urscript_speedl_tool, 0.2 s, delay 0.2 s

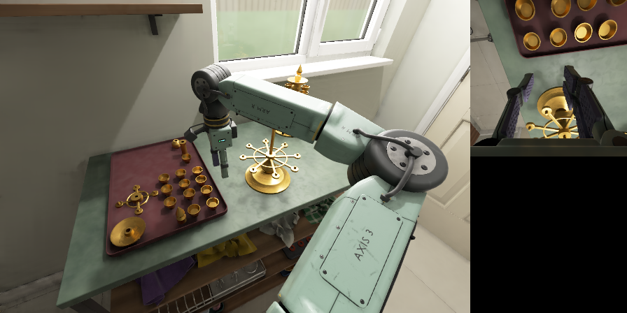R -38 382 440, 5 100 3, -29 -1 96, 47. Base. Camera 521, 0 62 79, 100 0 0

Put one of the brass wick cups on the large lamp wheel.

speedl(in_tool([0.189, -0.056, 0.068, -0.21, 0.62, 1.23]), a=5)
rq_move(155)
set_base([0.000, 0.000, 0.00])
